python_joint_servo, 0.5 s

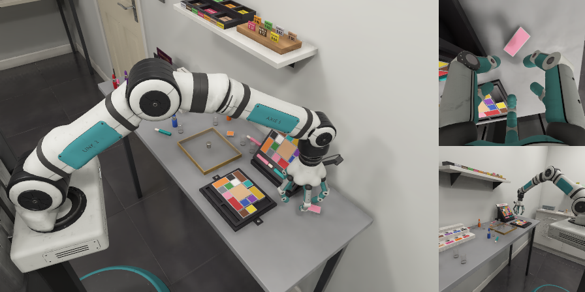R joints 10 47 71 0 63 137, 713 -109 77, 0 0 -100, -83 -55 0, 69, tips 0 -42 147, 41 -13 147, 25 34 146, -25 34 146, -40 -13 147. Torso joints 662. Base. Camera 278 -606 826, 25 70 -67, 94 -34 0
arm.servo_j([0.166, 0.817, 1.234, 0.001, 1.091, 2.389])
arm.gripper.move(0.069)
arm.move_thumb(0.000, -0.042, 0.147)
arm.move_index(0.041, -0.013, 0.147)
arm.move_middle(0.025, 0.034, 0.146)
arm.move_ring(-0.025, 0.034, 0.146)
arm.move_little(-0.040, -0.013, 0.147)
torso.move(0.662)
base.move(0.000, 0.000, 0.000)

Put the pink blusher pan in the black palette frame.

arm.servo_j([0.175, 0.980, 0.982, -0.001, 1.174, 2.134])
arm.move_index(0.041, -0.014, 0.147)
arm.move_middle(0.025, 0.035, 0.146)
